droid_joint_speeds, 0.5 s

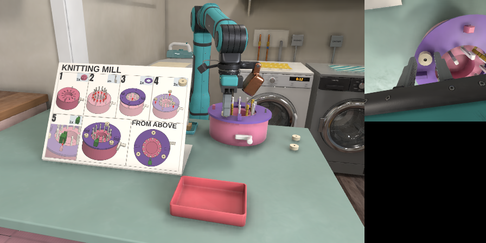R joints -17 0 100 0 80 -81, 629 173 117, -1 0 -100, -99 -15 1, 35. Camera 1497 212 399, -92 -20 -35, -21 98 1

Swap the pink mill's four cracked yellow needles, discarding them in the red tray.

[0.00, 0.00, 0.00, 0.00, 0.00, 2.05, 0.68]
